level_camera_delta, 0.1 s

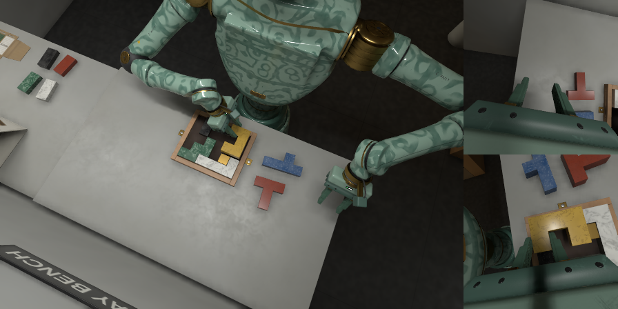R 24 892 370, 47 86 -21, -41 0 -91, 34. L 299 803 97, -24 87 -43, -88 0 48, 47. Base. Camera 1823, 1 96 30, 100 -1 0

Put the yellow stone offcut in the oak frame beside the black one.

R502506502500500500490 L500500500 B500500500
